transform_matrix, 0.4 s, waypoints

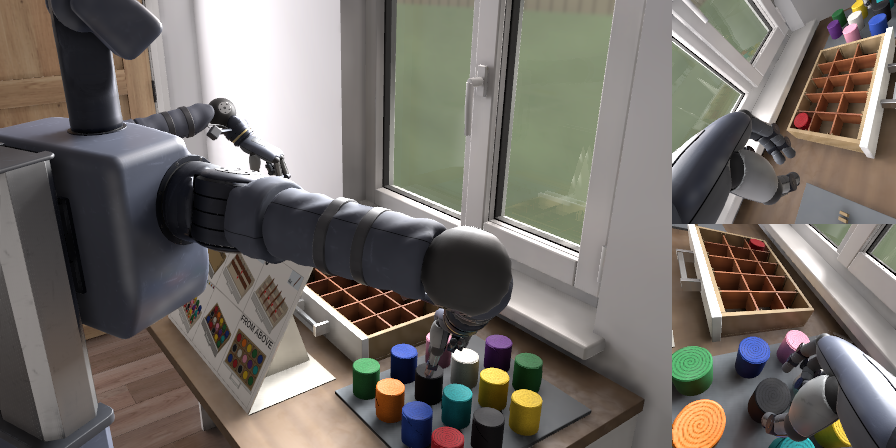R 376 -394 94, -7 25 -97, 95 31 1, 35, tips 15 12 125, 15 82 125, 6 43 74, -10 40 66, -22 39 59. L 653 159 244, 3 -9 -100, -31 95 -9, 16, tips 15 -31 125, 24 -62 125, 7 -63 125, -10 -40 66, -21 -39 60. Camera -529 -745 753, 79 48 -38, 51 -86 -2
right matrix: -0.302 0.951 -0.068 0.376 0.918 0.310 0.248 -0.394 0.257 0.012 -0.966 0.094; gripper: 0.035; thumb: 0.015 0.012 0.125; index: 0.015 0.082 0.125; middle: 0.006 0.043 0.074; ring: -0.010 0.040 0.066; little: -0.022 0.039 0.059
left matrix: -0.951 -0.309 0.026 0.653 -0.310 0.947 -0.086 0.159 0.002 -0.090 -0.996 0.244; gripper: 0.016; thumb: 0.015 -0.031 0.125; index: 0.024 -0.062 0.125; middle: 0.007 -0.063 0.125; ring: -0.010 -0.040 0.066; little: -0.021 -0.039 0.060

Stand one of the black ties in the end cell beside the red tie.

right matrix: -0.302 0.951 -0.069 0.379 0.918 0.310 0.248 -0.394 0.257 0.012 -0.966 0.070; gripper: 0.041; thumb: 0.015 0.008 0.125; index: 0.015 0.086 0.126; middle: 0.006 0.043 0.073; little: -0.021 0.039 0.059
left matrix: -0.950 -0.310 0.025 0.654 -0.311 0.947 -0.086 0.158 0.003 -0.089 -0.996 0.243; thumb: 0.015 -0.032 0.125; middle: 0.007 -0.064 0.125
